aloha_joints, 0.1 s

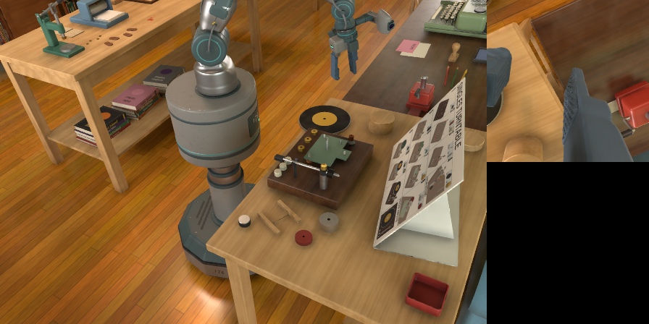R joints -10 21 121 11 29 59, 510 107 108, 15 12 -98, 83 52 19, 55. Torso joints 133. Base. Camera 540 -1332 876, -25 73 -63, 97 24 -10
[-0.175, 0.369, 2.105, 0.186, 0.499, 1.026, 0.61, 0.133, 0.000, 0.000, 0.000]

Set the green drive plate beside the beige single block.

[-0.081, 0.355, 2.128, 0.069, 0.496, 1.352, 0.61, 0.133, 0.000, 0.000, 0.000]
